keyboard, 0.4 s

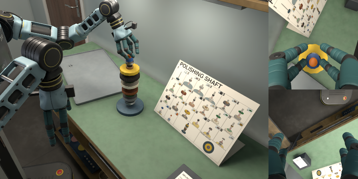R -208 459 451, 0 100 0, -20 0 98, 112, tips 19 -66 131, 19 66 131, -19 66 131, -19 -66 131. L -10 483 909, 43 87 -24, -49 0 -87, 22, tips 19 21 131, 19 -18 130, -19 -20 131, -19 21 131. Base. Camera 812, 0 60 80, 100 0 0

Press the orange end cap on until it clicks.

L> r8 w1 z4 middle 0 2 0 ring 0 -2 0
